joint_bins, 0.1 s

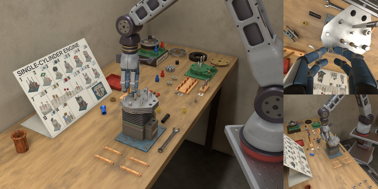R joints 29 24 106 4 51 -110, 745 -242 188, 1 6 -100, 21 98 6, 18, tips 18 -17 146, 18 17 146, -18 16 146, -18 -16 146. Torso joints 399. Base. Camera 752 756 761, -4 -85 -52, -100 5 0

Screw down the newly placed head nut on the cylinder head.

128 128 128 127 129 127 36 128 128 128 128 128 128 128 128 128 128 128 128 128 128 128 128
